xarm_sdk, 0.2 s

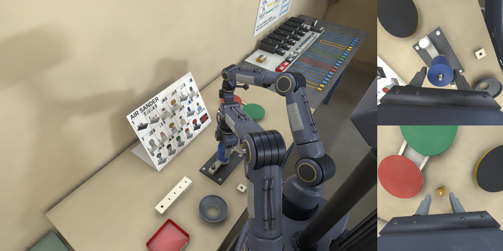R 579 -405 62, 0 0 -100, -65 76 0, 46. L 406 -116 117, 0 0 -100, -79 62 0, 67. Base. Camera 89 508 969, 44 -54 -72, -77 -63 -1
right.set_servo_cartesian([579.0, -404.6, 61.9, -179.9, -0.1, -139.6])
right.set_gripper_position(357)
left.set_servo_cartesian([405.9, -116.5, 116.5, -179.9, -0.1, -128.0])
left.set_gripper_position(519)
base.move(0.0, 0.0, 0.0)

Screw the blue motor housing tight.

right.set_servo_cartesian([578.9, -404.5, 62.0, -179.9, -0.1, -139.6])
left.set_servo_cartesian([405.1, -116.2, 116.8, -180.0, 0.0, -98.0])
left.set_gripper_position(364)
